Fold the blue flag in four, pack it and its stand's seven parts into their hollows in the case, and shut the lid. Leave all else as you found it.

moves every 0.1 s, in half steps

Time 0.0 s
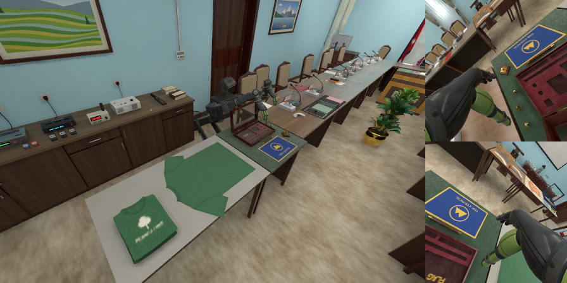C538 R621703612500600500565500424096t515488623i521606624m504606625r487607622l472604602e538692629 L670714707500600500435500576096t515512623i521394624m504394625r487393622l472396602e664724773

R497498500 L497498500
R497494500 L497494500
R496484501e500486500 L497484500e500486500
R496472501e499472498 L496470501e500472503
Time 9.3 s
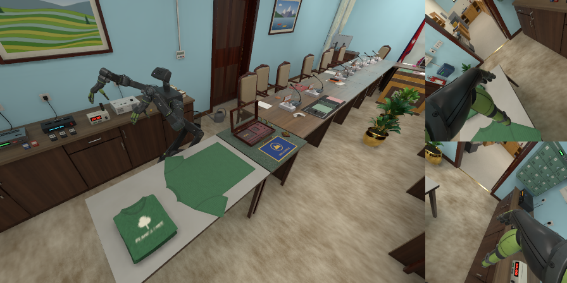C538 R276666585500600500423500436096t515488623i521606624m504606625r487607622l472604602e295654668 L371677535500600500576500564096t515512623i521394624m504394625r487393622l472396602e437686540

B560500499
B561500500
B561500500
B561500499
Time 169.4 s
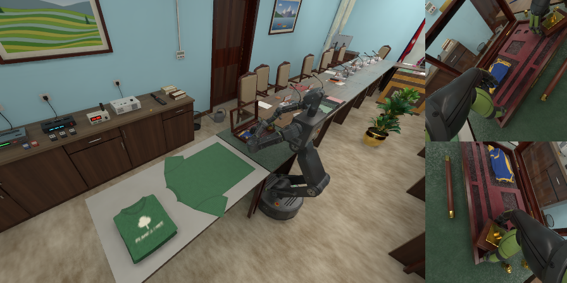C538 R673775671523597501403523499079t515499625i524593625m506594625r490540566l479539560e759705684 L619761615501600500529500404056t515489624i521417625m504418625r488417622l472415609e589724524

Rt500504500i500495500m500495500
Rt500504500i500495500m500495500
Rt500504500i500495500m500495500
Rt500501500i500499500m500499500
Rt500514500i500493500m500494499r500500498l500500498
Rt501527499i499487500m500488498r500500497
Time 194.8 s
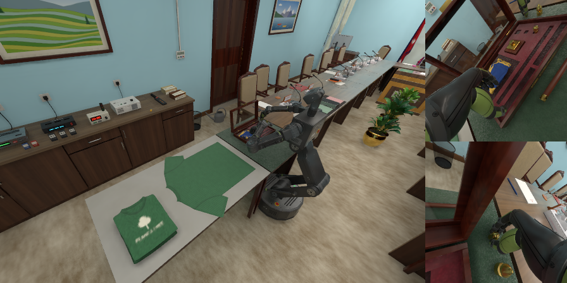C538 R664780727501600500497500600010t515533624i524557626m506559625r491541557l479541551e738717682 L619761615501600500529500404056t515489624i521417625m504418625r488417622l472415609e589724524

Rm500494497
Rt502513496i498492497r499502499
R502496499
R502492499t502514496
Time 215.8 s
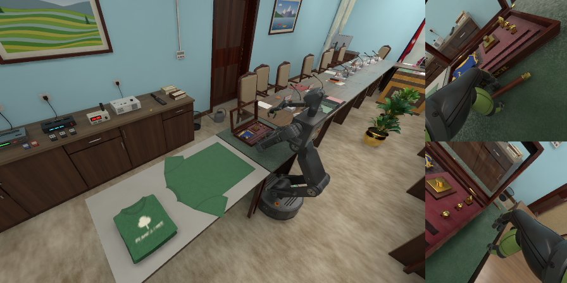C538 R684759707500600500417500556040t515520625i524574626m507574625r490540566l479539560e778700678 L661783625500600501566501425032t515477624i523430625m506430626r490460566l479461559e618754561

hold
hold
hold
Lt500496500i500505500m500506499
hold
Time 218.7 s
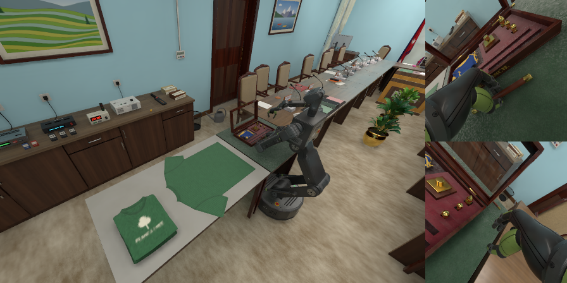C538 R684759707500600500417501556040t515520625i524574626m507574625r490540566l479539560e778700678 L661783624500600500567500425011t515468624i523443625m506443625r490457556l478458551e618754560

L498474497
L498462497
L487460493499500498500
L475462491498500497500
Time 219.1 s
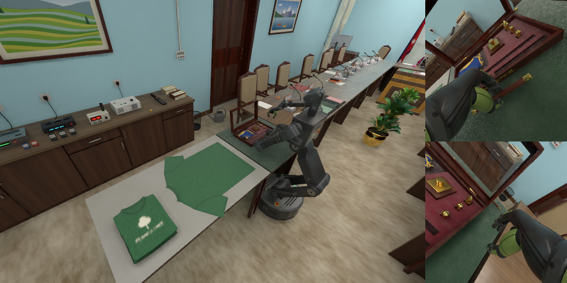C538 R684759707500600500417500556040t515520625i524574626m507574625r490540566l479539560e778700678 L659775623501600500566499425011t515468624i523442626m506443625r490457556l478458551e617752562

L463470488495500496500
R498498497 L454476490495500496500e465480484
L450482491495500494500
R500498497 L447486493495500494500
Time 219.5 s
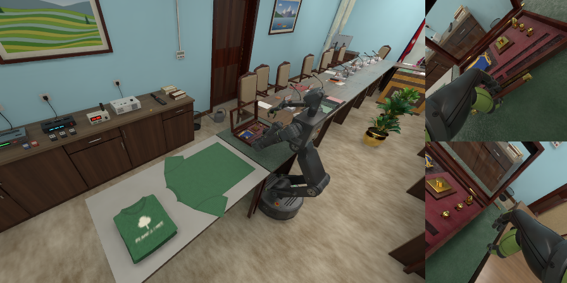C538 R683759707500600500417501556040t515520625i524574626m507574625r490540566l479539560e778700678 L649771622505600496566494425011t515468624i523442626m506443625r490457556l478458551e610749558

L448490495494500495500
L448492497494500495500
L447498500492500493500
L447504503492498493500
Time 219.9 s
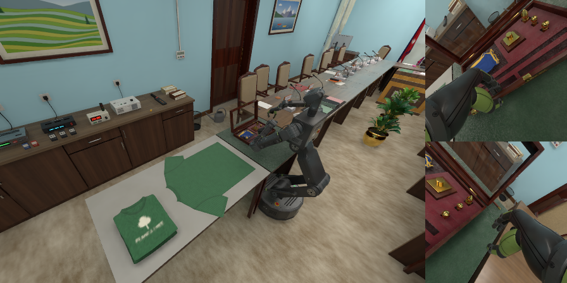C538 R683759707500600500417500556040t515520625i524574626m507574625r490540566l479539560e778700678 L637770622509599490566486426011t515468624i523442626m506443625r490457556l478458551e604745552

L448508505492498493500
L451512505494498495500
L458516502496498495500
L466518498498498497500
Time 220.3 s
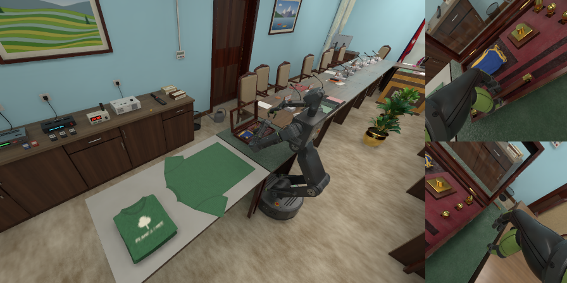C538 R683759707500600500417501556040t515520625i524574626m507574625r490540566l479539560e778700678 L627773623514598485566480428011t515468624i523442626m506443625r490457556l478458551e601743547

L480516497
L493512498
L499506496
hold
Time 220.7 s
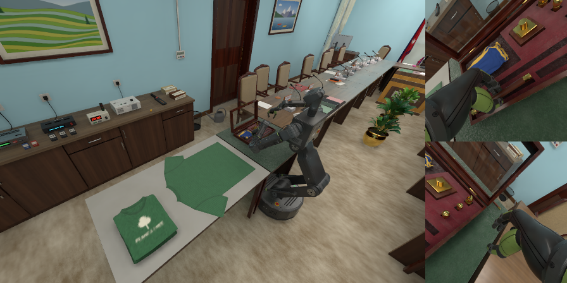C538 R683759707500600500417500556040t515520625i524574626m507574625r490540566l479539560e778700678 L626776623514598485567480428011t515468624i523442626m506443625r490457556l478458551e601743545

hold
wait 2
L502500499
L502504499500502500500
L500506497t501481493i499510496
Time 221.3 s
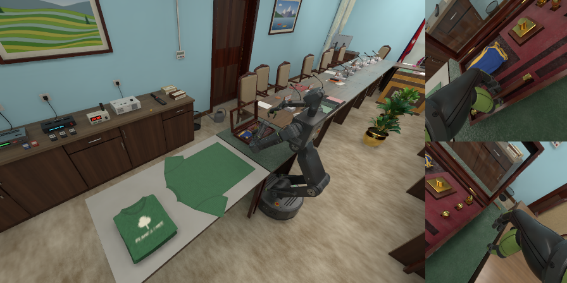C538 R683759707500600500417501556040t515520625i524574626m507574625r490540566l479539560e778700678 L626777623514598485566480428011t515468624i523442626m506443625r490457556l478458551e601743545

L499504496500502500500
hold
L500500497
hold
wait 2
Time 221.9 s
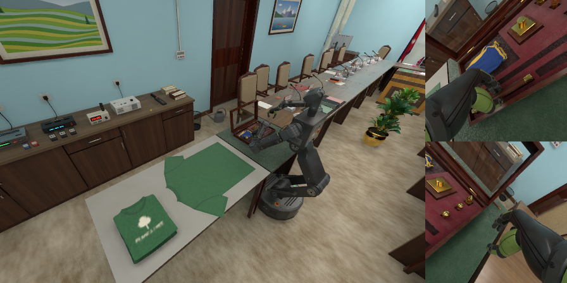C538 R683759707500600500417501556040t515520625i524574626m507574625r490540566l479539560e778700678 L626778622514598485565480427011t515468624i524443625m506443625r490457556l478458551e601743545

L500496497t500490498i499505499m500505498
L499494498t501500500i500501500m500501500
Lt500502500i500498500m500498500
L500496500t500504499i500496499m500496499
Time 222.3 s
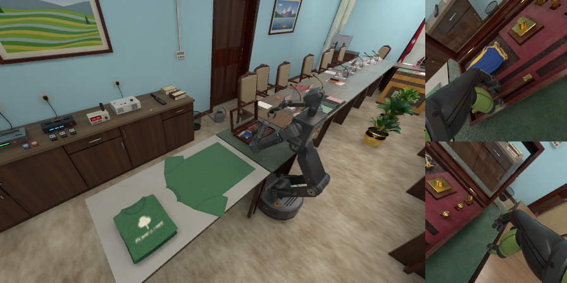C538 R683759707500600500417501556040t515520625i524574626m507574625r490540566l479539560e778700678 L625777623514598485566480427014t515470624i524441626m506440626r490457556l478458551e601743545

Lt500506500i500491499m500491499r500501502l500501501
Lt500507501r500500504l501502505
Lt500507501m500496500r500501504l500501503
Lt500508501i499499500l501501505
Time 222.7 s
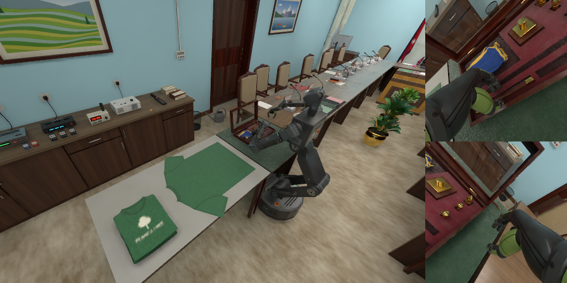C538 R683759707500600500417501556040t515520625i524574626m507574625r490540566l479539560e778700678 L625777623514598485566480427025t515472623i524433625m506433625r490458560l478460555e601743545

Lr500503504l501501504
L502498496t499508501r500502504
L502490496t499509501r500501504l500500502
L502480496l500500501e491488505
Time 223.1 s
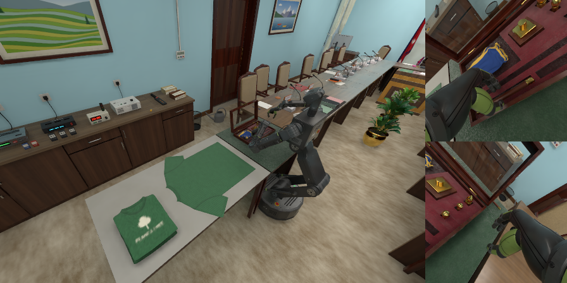C538 R683759707500600500417501556040t515520625i524574626m507574625r490540566l479539560e778700678 L625775623514598485566480427027t515475624i523433625m506433625r490460565l479461559e601743546

L500462497t499508501r500500502
L496446501t500500501i500500501
L495430509502502499500t501494500
L495422516503502498500t501493500e478462534
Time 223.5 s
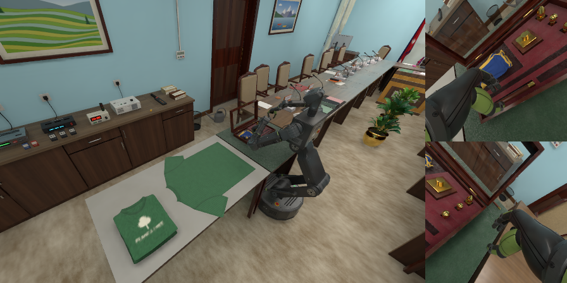C538 R683759707500600500417500556040t515520625i524574626m507574625r490540566l479539560e778700678 L625763625514598486565480427029t515477625i523433626m506433625r490460566l479461559e599738550

L497420525506502495500e470442536
L497424532508502494500t500497500e470434533
L495428539510504493500e483448533
L497430545511504491500e494464538
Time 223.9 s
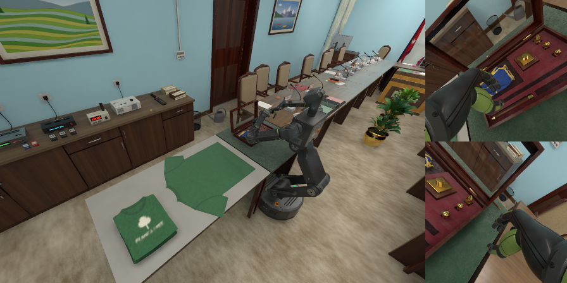C538 R683759707500600500417501556040t515520625i524574626m507574625r490540566l479539560e778700678 L624747633519598491562482424025t515473625i523433626m506433625r490460566l479461559e593726557

L496434551511502491500
L493436553512502493500
L493440546511504494500
L495450536511504494500
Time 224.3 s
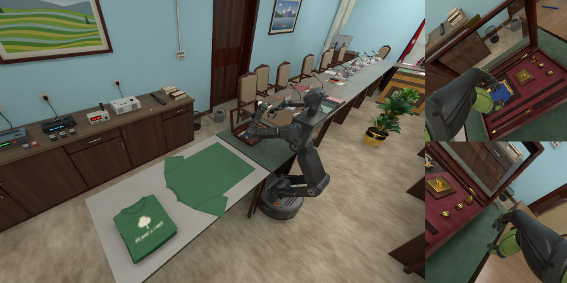C538 R684759707500600500417501556040t515520625i524574626m507574625r490540566l479539560e778701678 L623734645524597498559484421025t515473625i523433626m506433625r490460566l479461559e594720566

L497466525
L498480514506500498500
L498490504
hold
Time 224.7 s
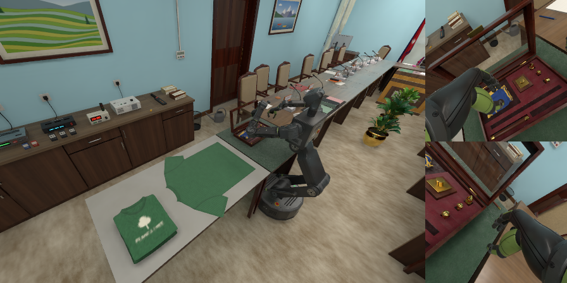C538 R683759707500600500417500556040t515520625i524574626m507574625r490540566l479539560e778701678 L623730648525597502559486420025t515473625i523433626m506433625r490460566l479461559e594718568

L500498497500500500500
hold
B501500501
B505500511
B511500525
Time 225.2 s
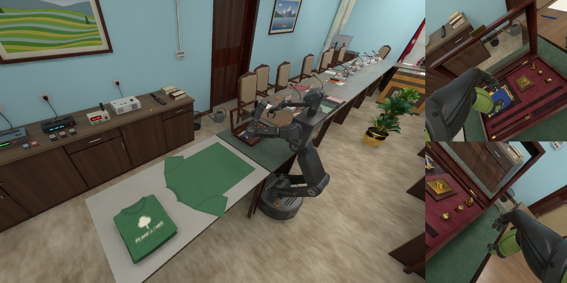C538 R680758707500600500416500554040t515520625i524574626m507574625r490540566l479539560e776701680 L621730647525597502561486422025t515473625i523433626m506433625r490460566l479461559e594718568

B515500535
B514500531
B508500517
hold
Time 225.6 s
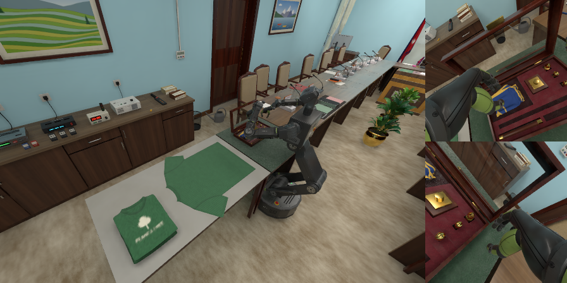C538 R665759709501600499412501548040t515520625i524574626m507574625r490540566l479539560e762701689 L610731645525597504566485427025t515473625i523433626m506433625r490460566l479461559e590718562

hold
hold
hold
hold
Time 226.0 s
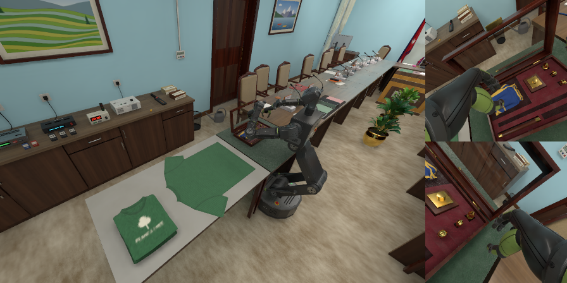C538 R666759708500600500412500548040t515520625i524574626m507574625r490540566l479539560e763701689 L612730644525597504566486426025t515473625i523433626m506433625r490460566l479461559e590718562

hold
hold
hold
hold
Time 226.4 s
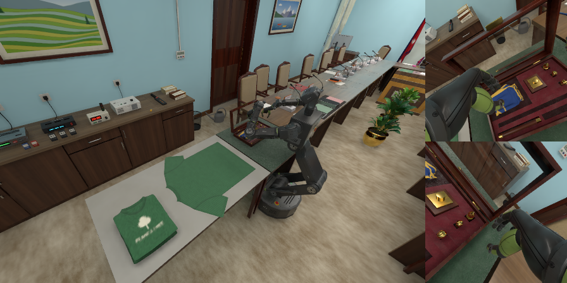C538 R666759708500600500412500548040t515520625i524574626m507574625r490540566l479539560e763701689 L612730644525597504566486426025t515473625i523433626m506433625r490460566l479461559e590718562

hold
Lt500504501i500495501m500498501
Lt499515502i500483502m500489502r500503509l501501504
Lt500528501i499471501m499478503r498490538l501502523
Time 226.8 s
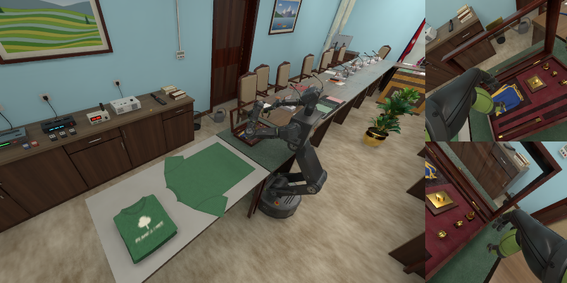C538 R666759708500600500412501548040t515520625i524574626m507574625r490540566l479539560e763701689 L611730644525597504566486426045t515483626i524420628m506426627r490463573l479462563e590718562

Lt500532498i498471498m498474501r497456553l497480544
Lt501524496i498480496m498474498r497440541l493444539
Lm499482497r499448515l492441518
Lr501475500l496462499
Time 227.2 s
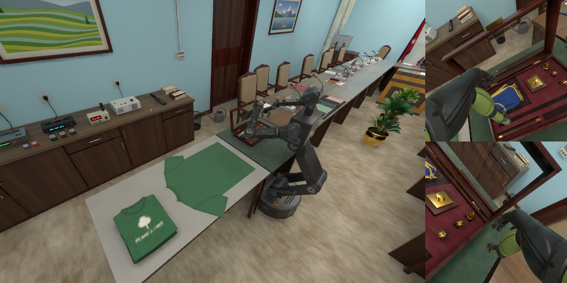C538 R666759708500600500412500548040t515520625i524574626m507574625r490540566l479539560e763701689 L611730644525597504566486426096t515512623i521395624m504395626r487401623l472407607e590718562

Lr501488498l500485495
Lt500492501i500504501m500505500r500501499l501510503
L500492500t500484501i500512501m500512500r500510499l501509504
L498484504502500499500t500485501i500511500m500512500r500511500l500511503
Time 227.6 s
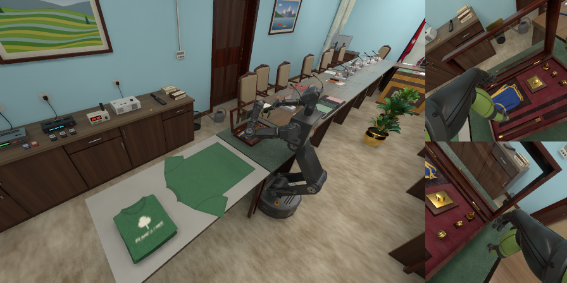C538 R666759708500600500412501548040t515520625i524574626m507574625r490540566l479539560e763701689 L611729644525597504566486426082t516500624i521405627m504403625r488404622l473411609e590718562

L495468514504500495500t499488500i500509499m500512500r500511500l500509500
L490454523505498494500t499487500i500509499m500512500r500512500l500504500
L488444530505498494500t500494500i500512500m500512500r500511500l500503500
L487440535507498492500t500496500i500511500m500506500r500505500
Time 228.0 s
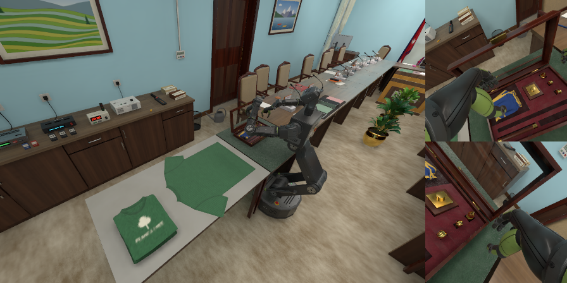C538 R666759708500600500412501548040t515520625i524574626m507574625r490540566l479539560e763701689 L609719651530595507566485427056t515488624i521418625m504418625r488417622l473418609e591713567

L486440538508498491500t500497500i500505500m500505500r500505500
L483444541508498491500i500502500
L480448543508498491500t501494500i500504500
L477454545508498491500t500499500i500501500m500501500
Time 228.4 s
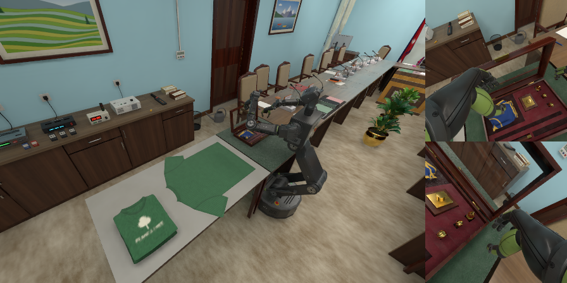C538 R666759708500600500412501548040t515520625i524574626m507574625r490540566l479539560e763701689 L606708661536592513566484426047t515484624i521423625m504421625r488421622l473419610e593706574

L472466552508498491500
L470478559508498491500
L470490563508498494500
L472496565508498494500
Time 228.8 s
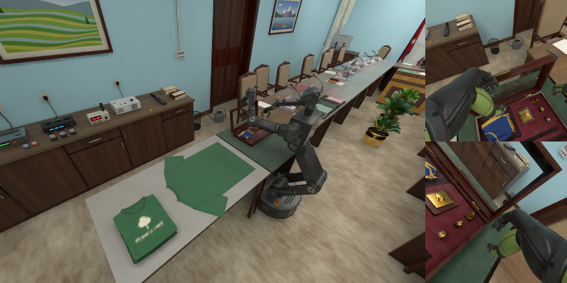C538 R666759708500600500412501548040t515520625i524574626m507574625r490540566l479539560e763701689 L599704675542589518565483426048t515485624i521422625m504421625r488421622l473419610e597700582

L470500566508498494500
L467500566508498494500
L472504559506498495500
L479508551506498498500e539456538
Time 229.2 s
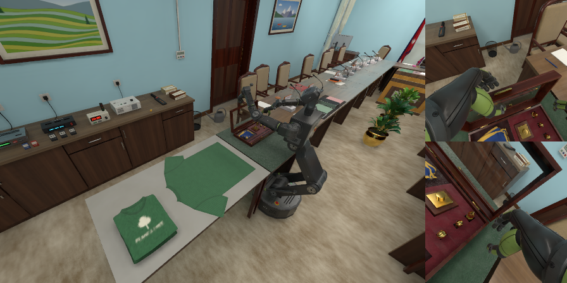C538 R666759708500600500412501548040t515520625i524574626m507574625r490540566l479539560e763701689 L594705689547586521565483426048t515485624i521422625m504421625r488421622l473419610e605692592

L484508535504498499500e532462526
L487504520e525472516
Re498502501 Le513486510
hold
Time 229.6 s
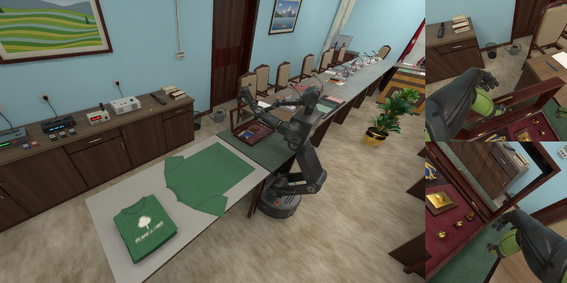C538 R666759708500600500412501548040t515520625i524574626m507574625r490540566l479539560e763700689 L591706694547585523565484426048t515485624i521422625m504421625r488421622l473419610e610685596

hold
hold
L499498496
hold
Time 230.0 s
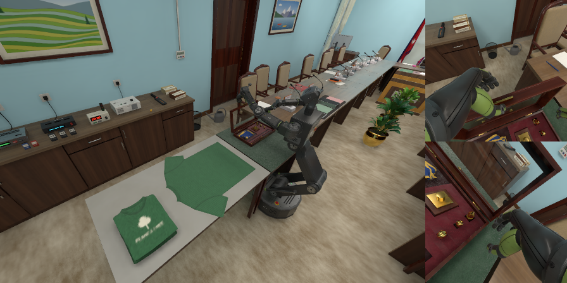C538 R666759708500600500412500548040t515520625i524574626m507574625r490540566l479539560e763701689 L591706694547585523566484426048t515485624i521422625m504421625r488421622l473419610e610686596

R503498500 Lt500505500i500495500m500495500r500495500l500495500
R508496504500502500500 L502500496
R517494512500504500500 L504504495i500496500
R527492525500506500500 L504506495
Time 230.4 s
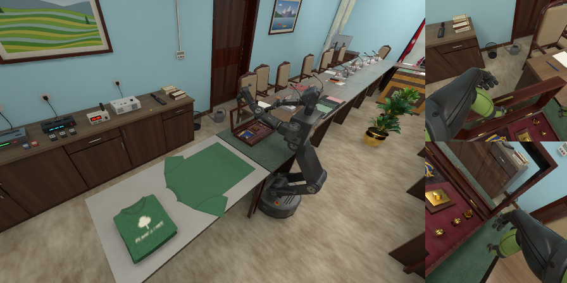C538 R669758711500600500413501550040t515520625i524574626m507574625r490540566l479539560e764700688 L591707694547585523566484426057t515489624i521417625m504417625r488416622l473414610e610686596

R536492538500510500500 L504508495e495502494
R542492548500512500500 L505510496e494500492
R541492557500514500500 L504514495e494506495
R531492560501516502500 L506516495e494512495
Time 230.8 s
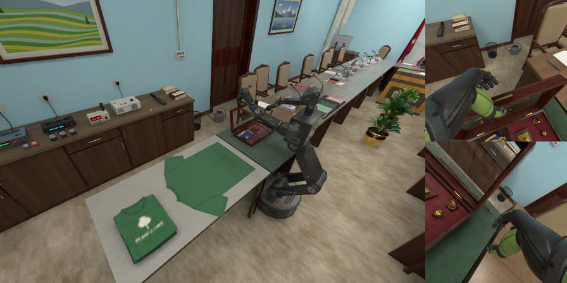C538 R677757722500600499418500558040t515520625i524574626m507574625r490540566l479539560e769699686 L592710694546586523566484426058t515489624i521417625m504416625r488416622l473414610e608688594

R514496560503518500500 L505522494499498498500e494514495
R488500557502520499500 L505522494
R469500554500518500500 L506520495
R461500555500512500500e440504521 L505514496
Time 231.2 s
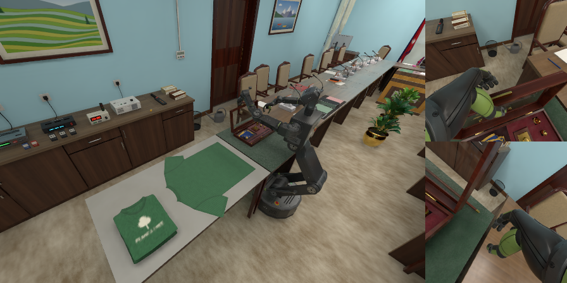C538 R674758736500600499427501568040t515520625i524574626m507574625r490540566l479539560e763701688 L594715694547585523566483427058t515489624i521417625m504416625r488416622l473414610e606691593

R460502553502510499500 L505512496
R456502554503510500500 L506512495
R458506550503508500500 L506512495
R462504542503508500500 L505506496
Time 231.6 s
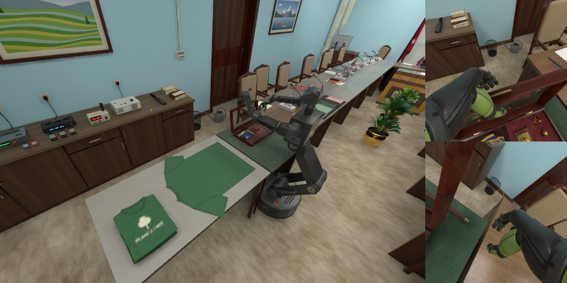C538 R665759748500600499432501573040t515520625i524574626m507574625r490540566l479539560e749702692 L594718694547585523566483427058t515489624i521417625m504416625r488416622l473414610e605694592

R470502533 L504504495499500498500
R479500521500504500500 L504502495
R489498509
R496496501
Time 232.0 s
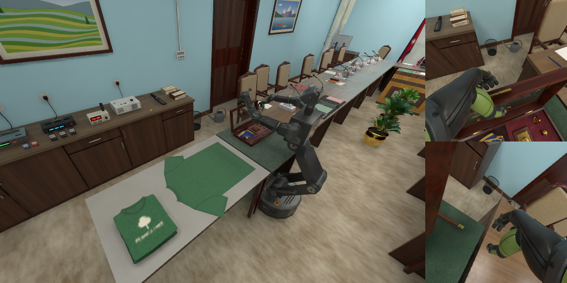C538 R661760752500600499434501575040t515520625i524574626m507574625r490540566l479539560e741703693 L595718693547585522566482427058t515489624i521417625m504416625r488416622l473414610e605694592

hold
hold
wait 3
L501498494
hold
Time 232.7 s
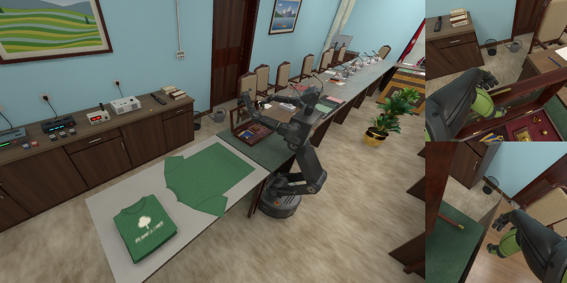C538 R661760752500600499433501575040t515520625i524574626m507574625r490540566l479539560e741703693 L595718693547585522566482427058t515489624i521417625m504416625r488416622l473414610e605694592

L501498494
hold
hold
L504496492503500500500
L509494485504500502500
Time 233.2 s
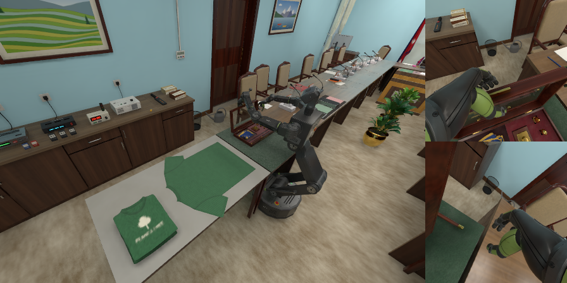C538 R661760752500600499433501575040t515520625i524574626m507574625r490540566l479539560e741703693 L595718693547585523566483427058t515489624i521417625m504416625r488416622l473414610e604695591

L516492478505500504500
L524490472506500505500
L530492464508500507500
L534494459510500507500
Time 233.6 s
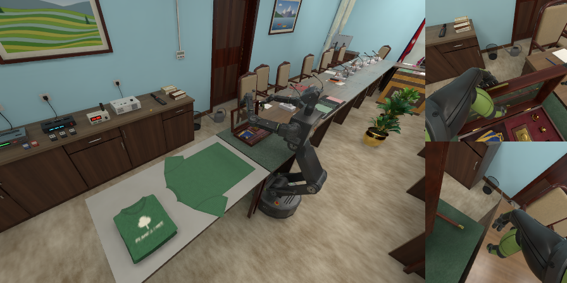C538 R661760752500600499433501575040t515520625i524574626m507574625r490540566l479539560e741703693 L601717687543586528567491426058t515490624i521416625m504416625r488416622l473413609e598700584

L535496458512500509500l499500500
L534496459512502509500
L535498460510502507500
L535500460510500507500
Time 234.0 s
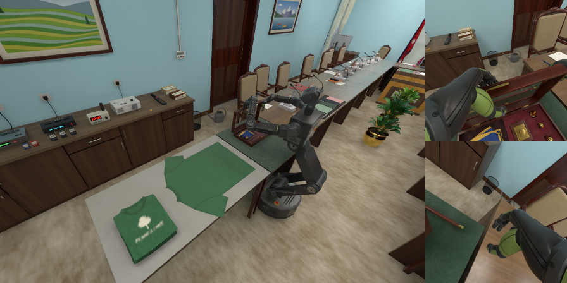C538 R661760752500600499433501575040t515520625i524574626m507574625r490540566l479539560e741703693 L608716679537586536567502426059t515490624i521417625m504416625r488416622l472413609e593706574

L535502460512500509500
L535506460512500509500l500501499e487518467
L535508460510500507500
L534510462510502507500l500501500
